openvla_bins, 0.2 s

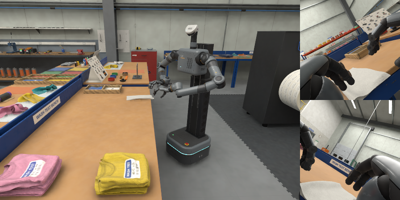R 34 -106 1874, -49 83 -25, -60 -54 -59, 52, tips 17 13 123, 27 81 125, 6 81 124, -16 81 121. L 81 -49 1758, -45 68 58, 84 54 1, 51, tips 17 -13 124, 27 -80 125, 6 -81 124, -16 -81 121. Base. Camera 606, 1 -94 -35

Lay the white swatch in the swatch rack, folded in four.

135 138 129 124 136 138 137 128 128 128 128 128 128 128 128 128 128 128 128 127 137 129 131 120 146 136 128 128 128 128 128 128 128 128 128 128 128 128 128 128 128
